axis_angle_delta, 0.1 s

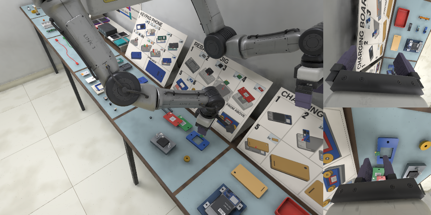R 388 106 67, 0 0 -100, 30 -96 0, 30. L 617 273 329, 38 0 -93, 0 -100 0, 94. Base. Camera 684 -358 747, -54 43 -73, 62 79 0

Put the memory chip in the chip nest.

right position: 0.0 0.0 -0.4
left position: 0.0 0.0 0.0
base: 0.0 0.0 0.0
